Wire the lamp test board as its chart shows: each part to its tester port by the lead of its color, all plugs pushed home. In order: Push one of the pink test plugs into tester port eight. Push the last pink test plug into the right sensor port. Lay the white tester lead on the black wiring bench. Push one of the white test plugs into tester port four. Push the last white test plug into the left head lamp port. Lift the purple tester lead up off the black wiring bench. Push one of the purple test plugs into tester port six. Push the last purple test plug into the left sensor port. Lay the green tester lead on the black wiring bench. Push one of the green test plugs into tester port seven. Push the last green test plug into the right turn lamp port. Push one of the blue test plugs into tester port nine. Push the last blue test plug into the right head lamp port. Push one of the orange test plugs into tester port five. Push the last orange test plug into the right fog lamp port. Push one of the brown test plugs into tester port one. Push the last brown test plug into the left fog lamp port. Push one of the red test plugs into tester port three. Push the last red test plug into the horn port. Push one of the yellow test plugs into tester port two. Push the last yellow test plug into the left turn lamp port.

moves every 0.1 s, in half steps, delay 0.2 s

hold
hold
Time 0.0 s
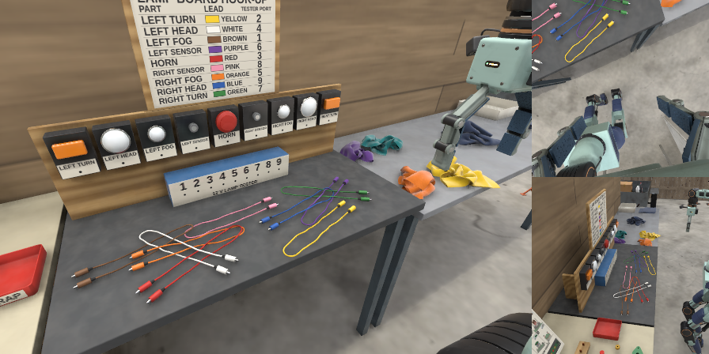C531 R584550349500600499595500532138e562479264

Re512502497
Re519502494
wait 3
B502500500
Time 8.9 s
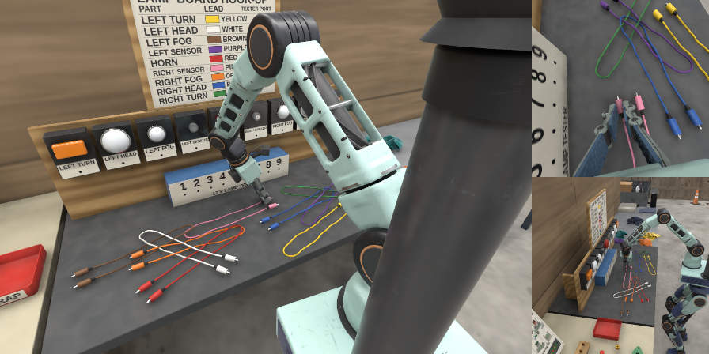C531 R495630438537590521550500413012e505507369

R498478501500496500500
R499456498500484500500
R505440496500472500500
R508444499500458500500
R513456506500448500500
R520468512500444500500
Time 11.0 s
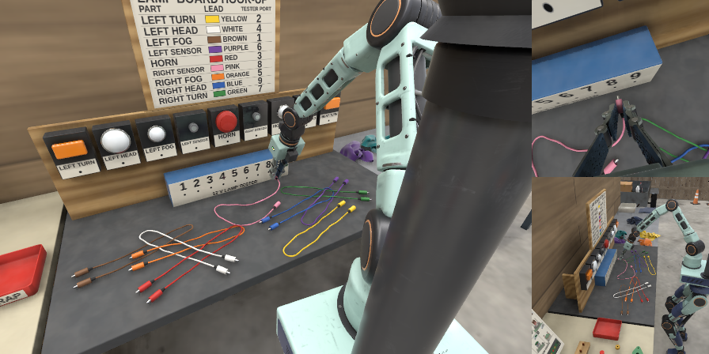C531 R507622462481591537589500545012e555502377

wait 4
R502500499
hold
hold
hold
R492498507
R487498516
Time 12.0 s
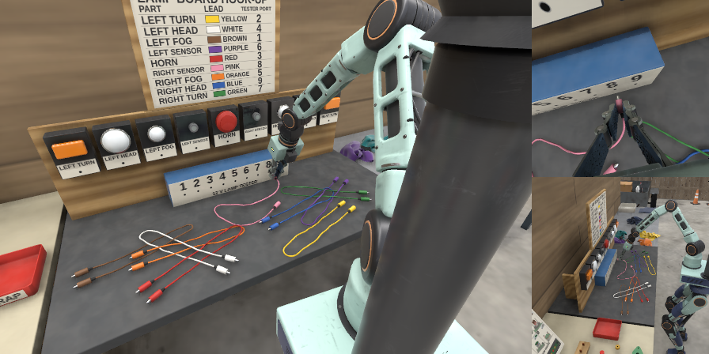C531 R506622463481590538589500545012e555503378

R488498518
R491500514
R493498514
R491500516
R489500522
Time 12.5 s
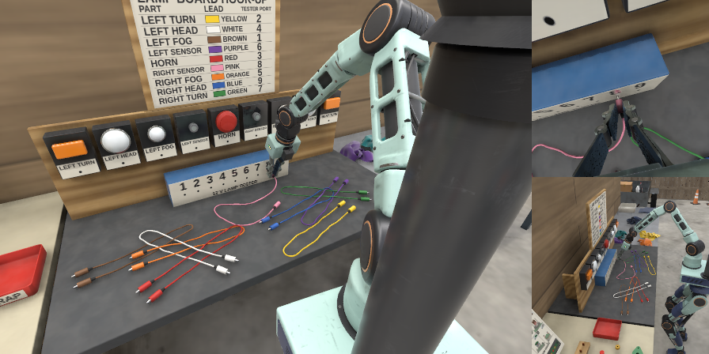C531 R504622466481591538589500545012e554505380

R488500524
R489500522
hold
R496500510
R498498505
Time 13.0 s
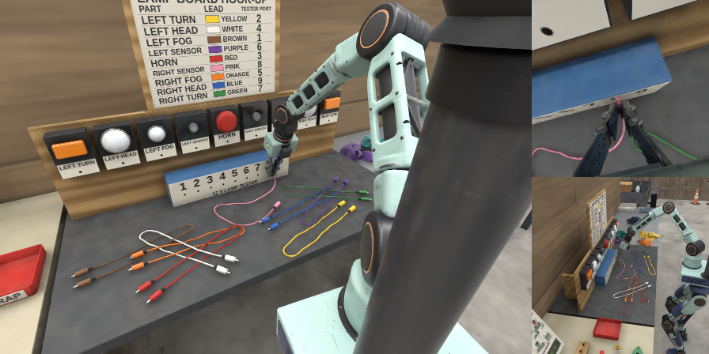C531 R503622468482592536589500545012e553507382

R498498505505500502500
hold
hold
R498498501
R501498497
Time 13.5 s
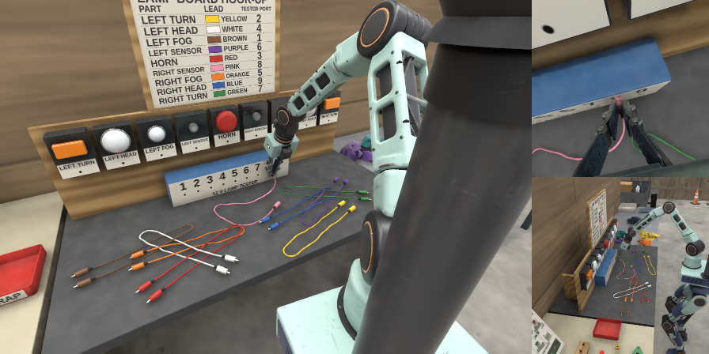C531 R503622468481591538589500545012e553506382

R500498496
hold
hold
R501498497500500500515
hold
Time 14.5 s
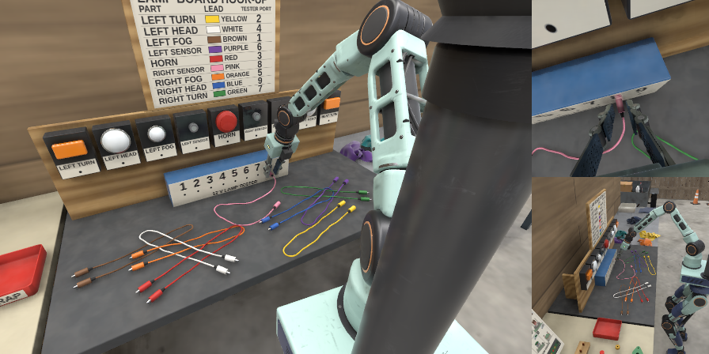C531 R503622467481590539589500545027e553505381

hold
R501492497
R504482490
R508460471500504500500
R507446452500510500500
R500456435500528500500
R497478428501546502500
R492490430503554501500
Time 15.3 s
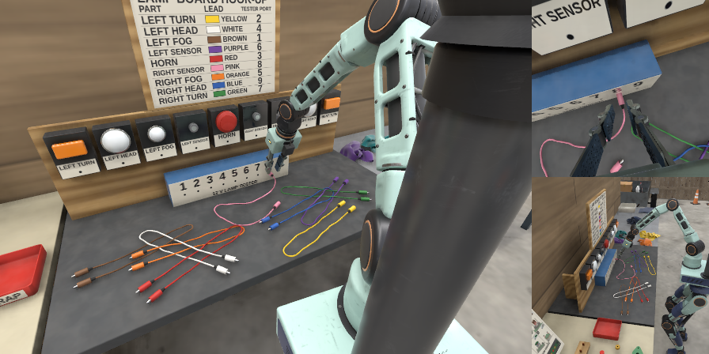C531 R505614461482590540591500542027e553498373

R491494435504556499500
R490500437504556499500e424484448
R493506438502554499500
R495512438502556499500
R493516438504554499500
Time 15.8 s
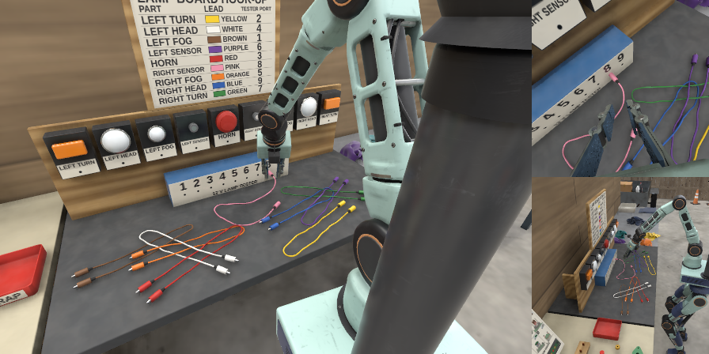C531 R503611443502589546600500495027e531487355

R492528441503550497500
R493536445501544497500
R495532459501530497500
R499522475
hold
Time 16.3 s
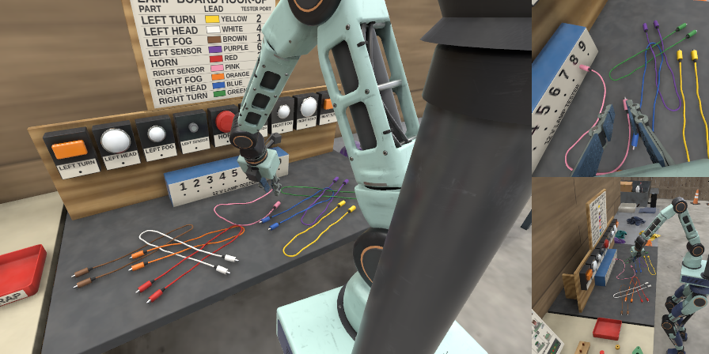C531 R501617427524587542587500450027e517489350

R501502497
hold
hold
R501508504
R506518509
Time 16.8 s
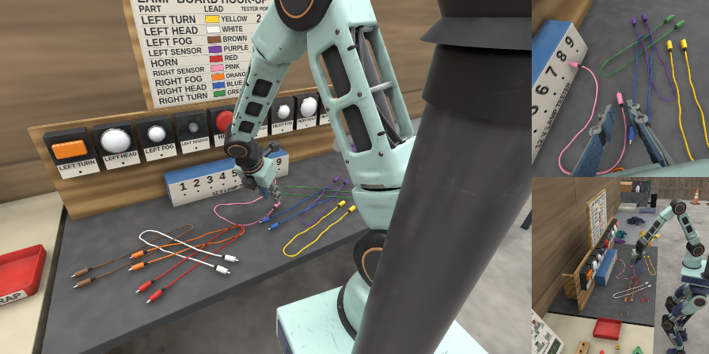C531 R501619423527587541584500445028e515490350

R511530517
R515538522500498500500
R515538522
R512532519
R506520510
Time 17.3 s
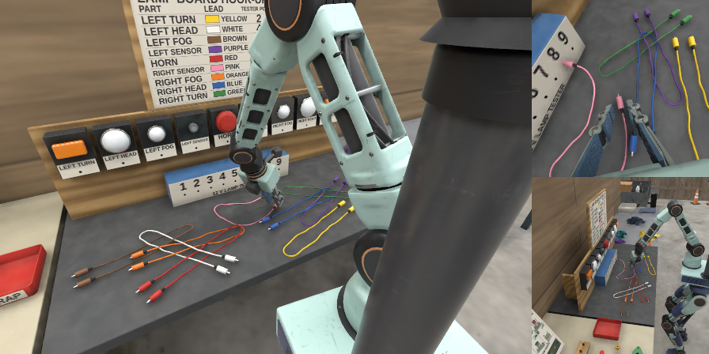C531 R503627427527587541584499446027e512493354

R502510506
hold
hold
R500500500500500500472
hold
hold
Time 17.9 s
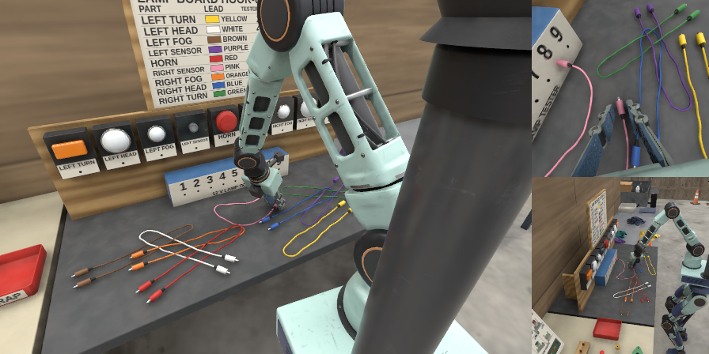C531 R505631430527587541584500446027e509496358

hold
hold
hold
hold
hold
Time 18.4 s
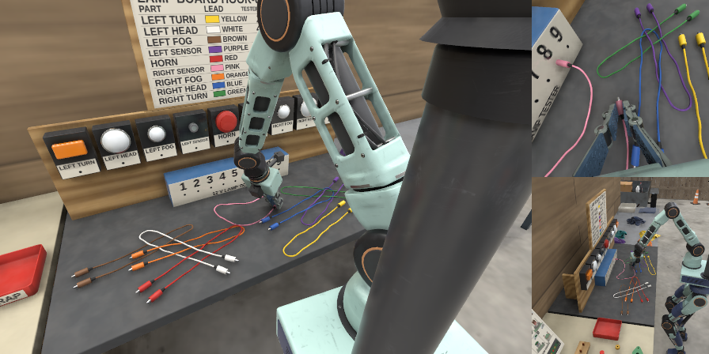C531 R505631430527587541584500446012e509496358

R500490500
R500474500500498500500
R500438500500488500500
R501406502500478500500
R501400514498462501500
R499410530498448501500
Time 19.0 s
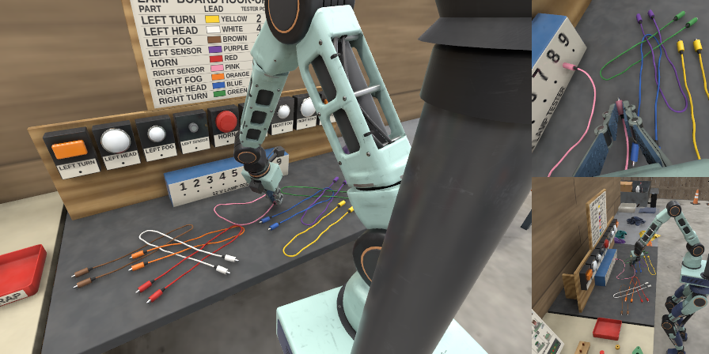C531 R504624430525587543586500450012e514492354

R498422548500442500500
R493432559500444500500
R489444569500444500500
R487450581500442500500
R484456586502442499500
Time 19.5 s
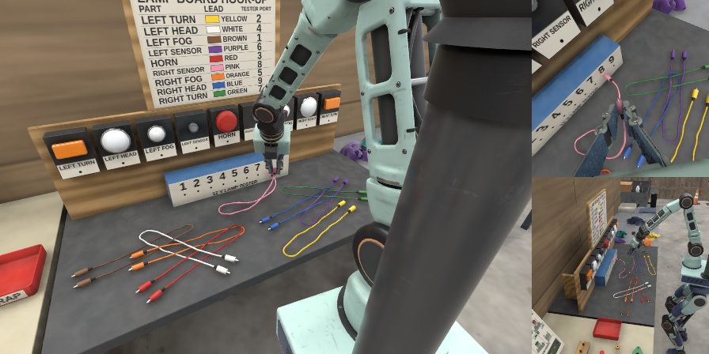C531 R504600438504587548600500492012e533483345

R482458591502442499500
R474468592503454501500
R466482589501474502500e526542578
R470494561503490501500
R482498531
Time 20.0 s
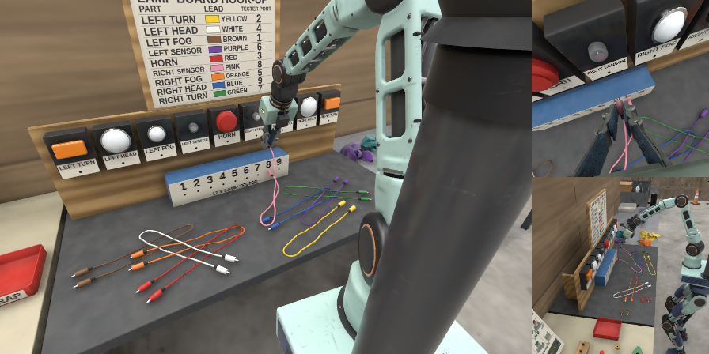C531 R499588462480588544591500541012e546488359

R493498509
hold
hold
hold
R500500500
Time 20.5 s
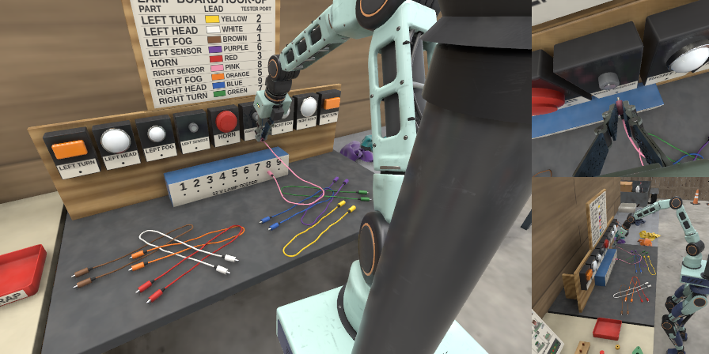C531 R495588471478587544589500545012e546493367

hold
R499500503
R497502508
R494502513
R493502514
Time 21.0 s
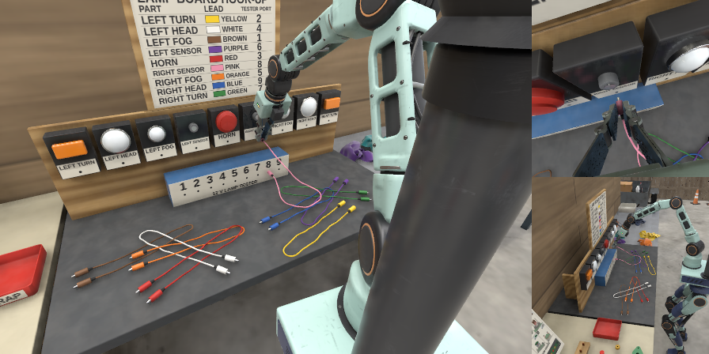C531 R495587471478587544589500545012e546493367

R491500514500498500500
R491500516
R491500516
R488500520
R487500522
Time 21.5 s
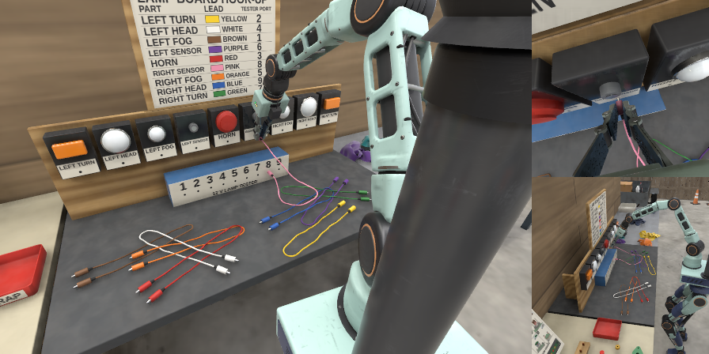C531 R493588474478587543589500545012e545496370

R490500519
hold
R497500508
R497500503
R498500501
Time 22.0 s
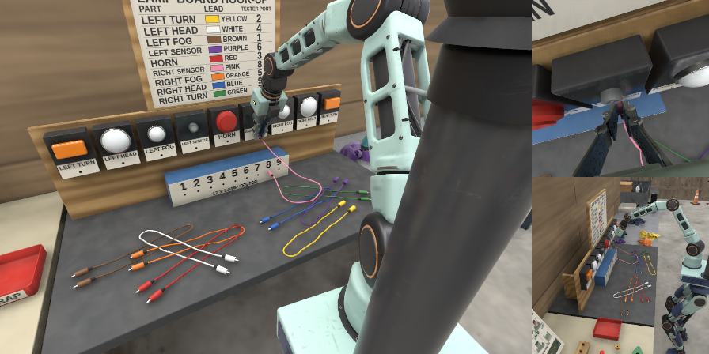C531 R492588476478588542589500545012e544497372

hold
hold
hold
R500500500
R501500497
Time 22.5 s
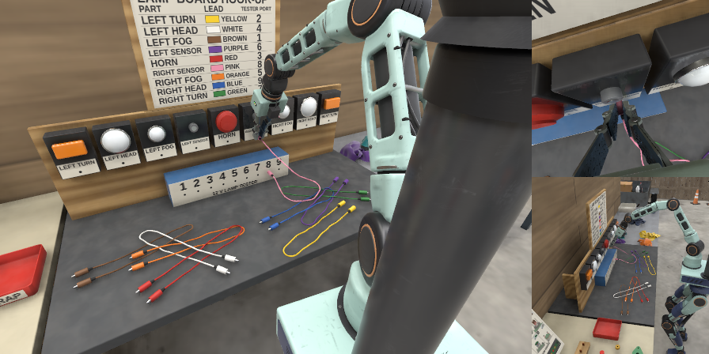C531 R492588475478587544589500545012e545496371

hold
hold
R499500498500500500515
hold
hold
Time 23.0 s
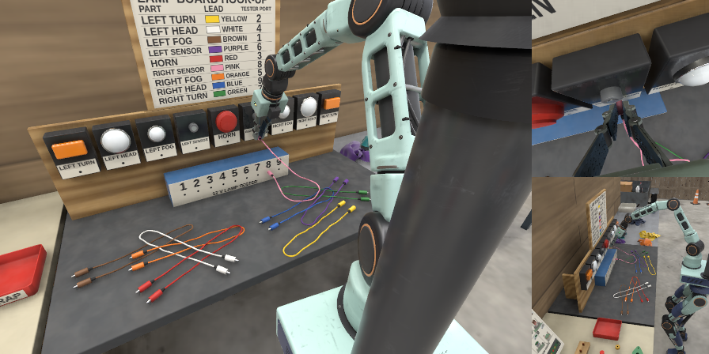C531 R492588475478587544589500545012e545496371

hold
hold
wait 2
R503492497
R506482489
R516462470
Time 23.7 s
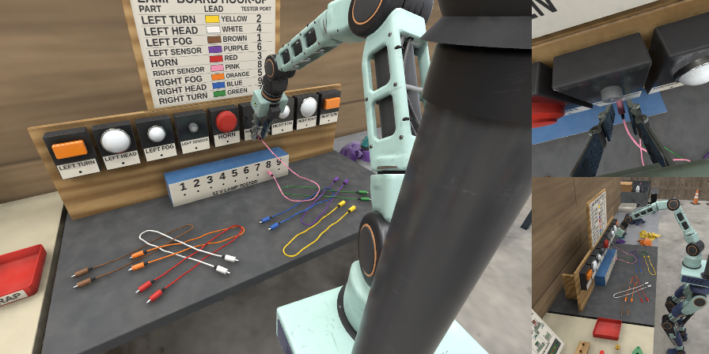C531 R492588475478587544589500545027e545496371

R526446447497500499500
R540450417497498499500
R546470398495494498500
R520496387492490497500
R480516390491486495500
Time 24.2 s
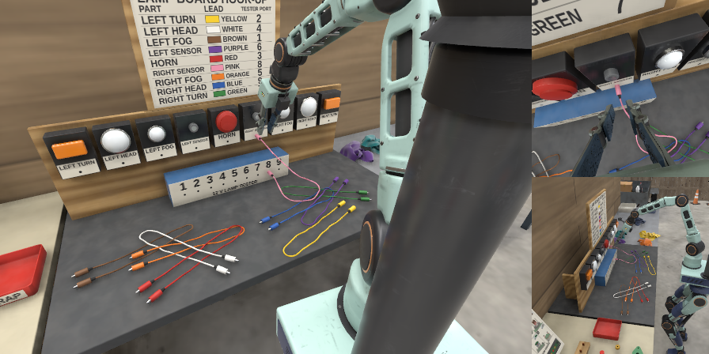C531 R500577461478587543589500546027e548488358

R440534403489484494500
R413542422489484494500
R399544435489484494500
R394540439489482494500
R394538439491482495500
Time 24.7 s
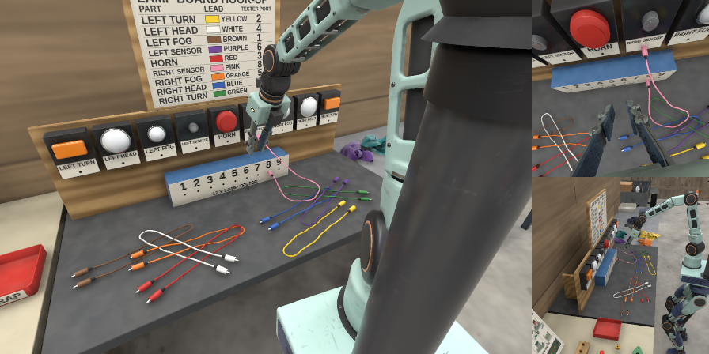C531 R488584435477591534582499558027e546482343

R395538442491484495500e468518543
R393540441491484493500e462524550
R392538446491484495500
R394540443493484494500
R398542444493484494500
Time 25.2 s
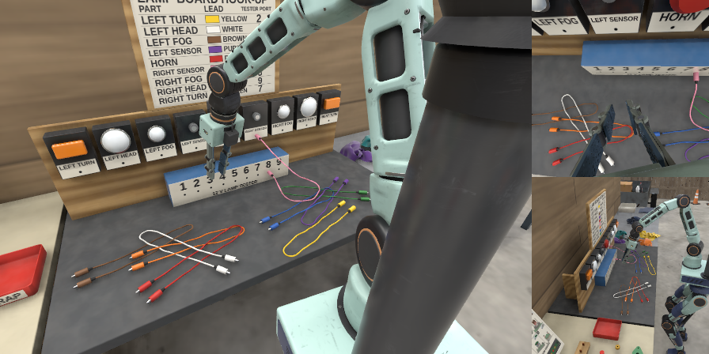C531 R459594418479595522572499570027e536486353

R394544443493484494500
R392544444493484494500
R395544442493486494500
R400544443496488495500
R409550450499492496500
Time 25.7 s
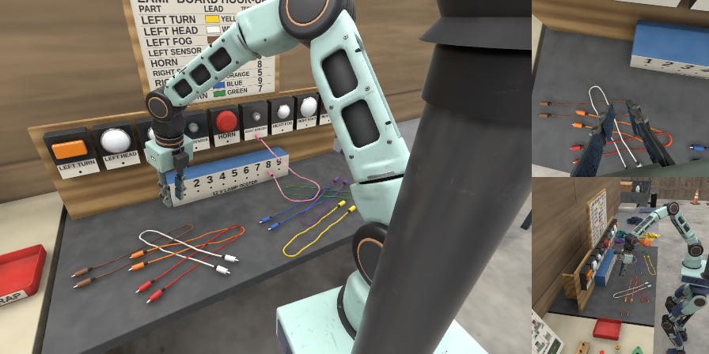C531 R430606403483598513561500580027e517496364

R424550459499496498500
R451538474
R473522487
hold
R498500501
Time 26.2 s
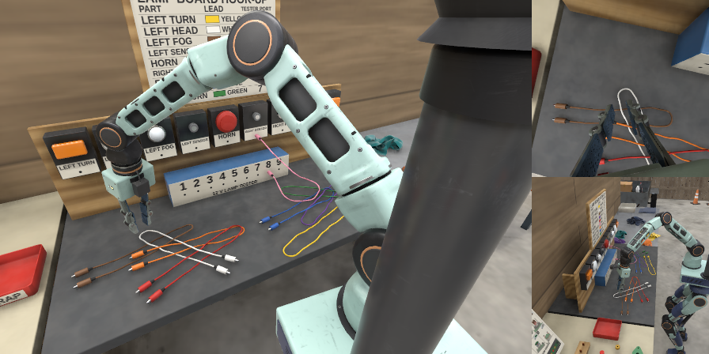C531 R410618392486599510556499583027e497509366

R500500500
hold
R500502500500500500484
R501508502
R499516503e501510513
R495532504e493520516
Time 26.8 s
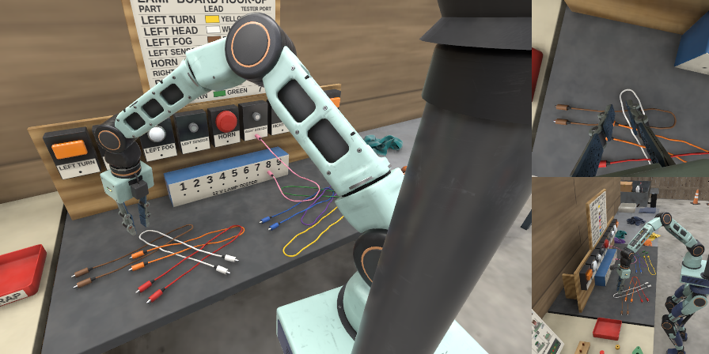C531 R410618391485598510557500582025e496510366

R494544507e485524512
R491546504e484524508
R493540505e486522508
R497528503e491514506
R497514503e496506501
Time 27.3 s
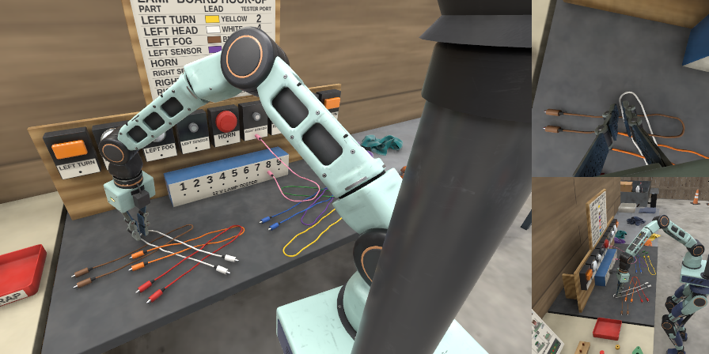C531 R408627392486598510557500582011e494515369

Re500502500
hold
R500500500500498500489
hold
hold
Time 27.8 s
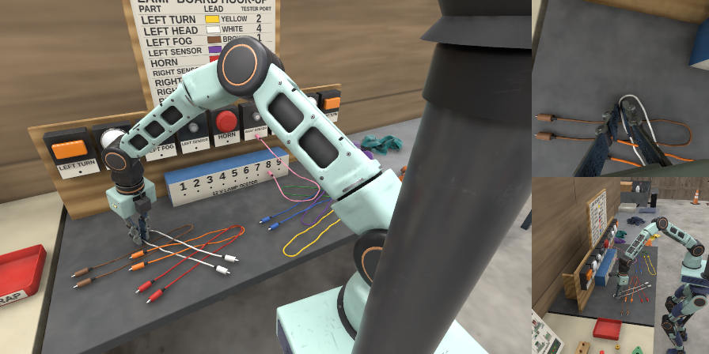C531 R408631393486598510557500582011e492518369

hold
hold
hold
hold
hold
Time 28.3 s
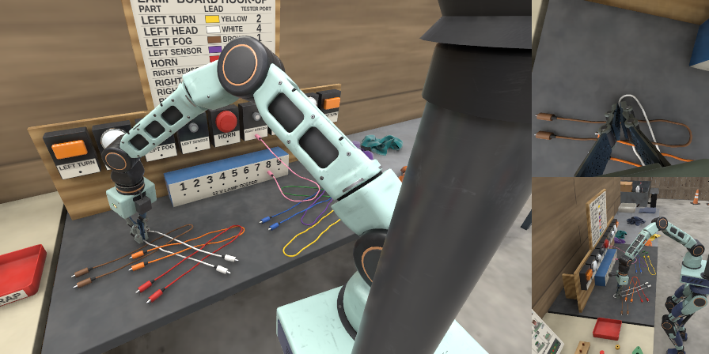C531 R408631393485598510556500583003e492518370

R500492500
R500478500
R502444499
R506412498500502500500
R517390493
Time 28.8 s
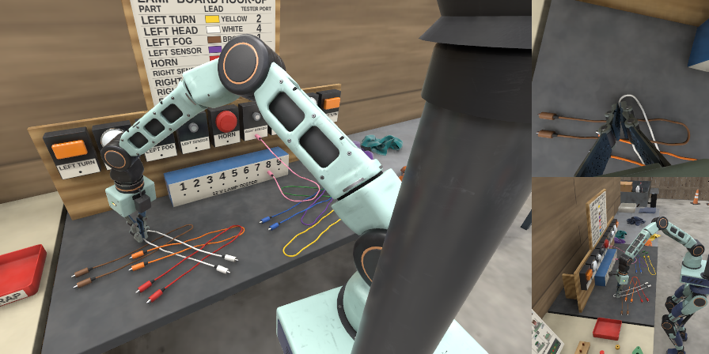C531 R408629393485598510556500583003e493517369

R527378487498504501500
R538376483
R543376479499504498500
R538376481499506498500
R528374483499506498500
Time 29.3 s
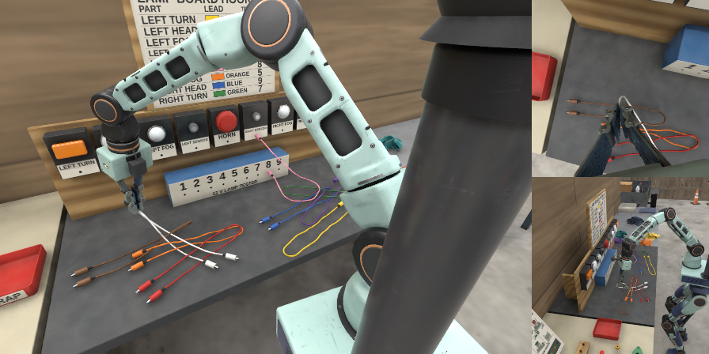C531 R413600391484598511558500582003e505501362

R522376489499506498500
R517382493499504498500
R512388493499504498500e512490487
R507398495499504498500
R502408499499504498500
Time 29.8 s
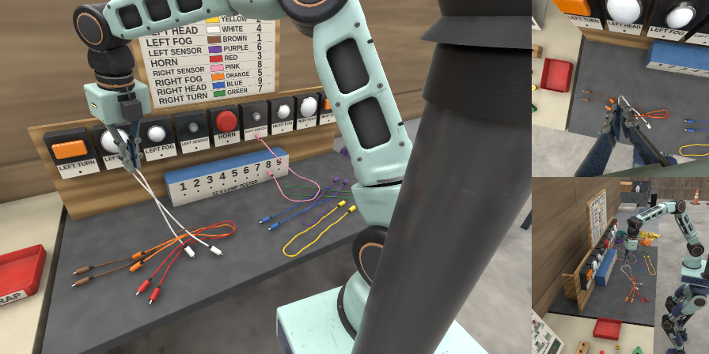C531 R421563387485598511562500579003e515490351

R497416499
R498422501501502502500
R501424502
R502428499504500505500
R499440498507500508500
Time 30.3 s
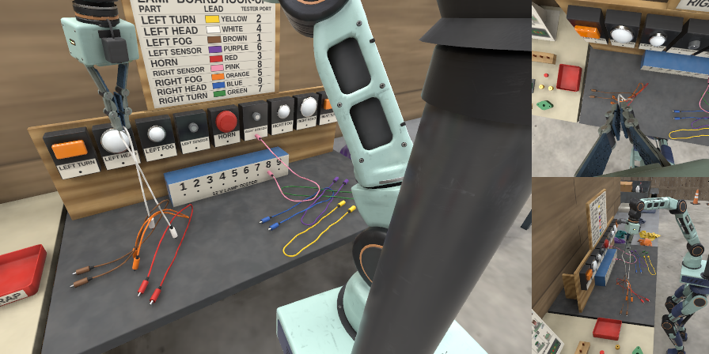C531 R422541386486598512564500577003e513490350

R499460498507500506500
R497480499503500503500
R496492501
hold
hold
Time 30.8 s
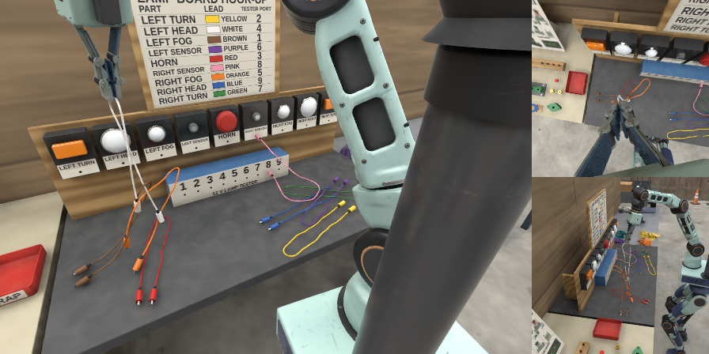C531 R422527386481597516564500577003e513490347

hold
hold
hold
hold
hold
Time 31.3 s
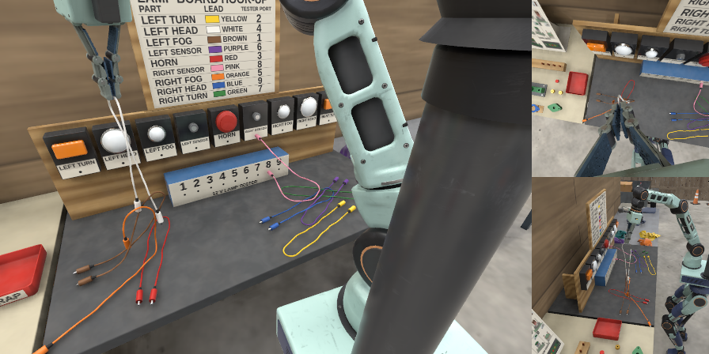C531 R421527386481597516564500577003e513490348

hold
hold
hold
hold
hold
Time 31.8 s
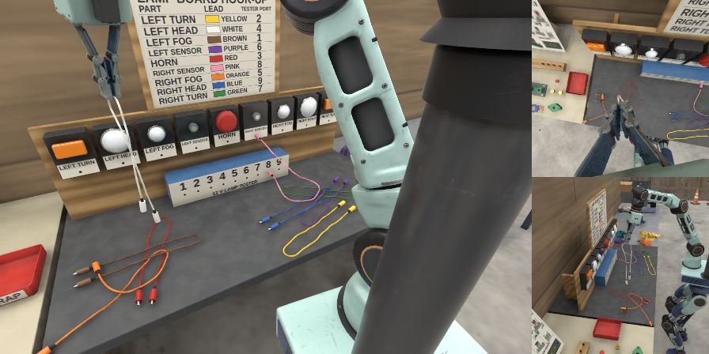C531 R422527386481597516564500577003e513490348

hold
hold
hold
hold
hold
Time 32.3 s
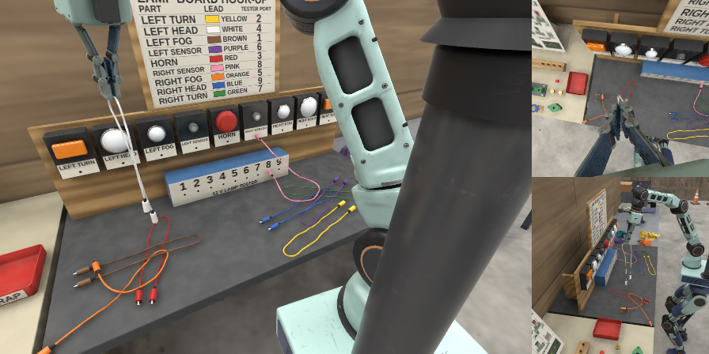C531 R422527386481597516564500577003e513490348

hold
hold
hold
hold
hold
